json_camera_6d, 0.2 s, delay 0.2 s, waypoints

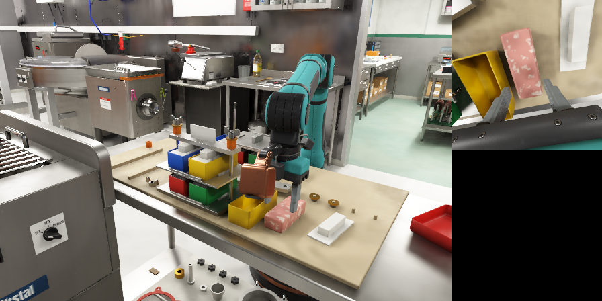R 133 126 793, -1 94 35, 79 22 -57, 60. Base. Camera 465, 1 -94 -34
{"arm": {"position": [0.133, 0.126, 0.793], "rotation": [0.610, -0.270, 0.745, 0.792, 0.216, -0.570], "gripper": 0.060}, "base": [0.000, 0.000, 0.000]}

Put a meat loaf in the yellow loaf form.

{"arm": {"position": [0.133, 0.148, 0.800], "rotation": [0.617, -0.262, 0.742, 0.787, 0.217, -0.578], "gripper": 0.060}, "base": [0.001, 0.000, 0.000]}
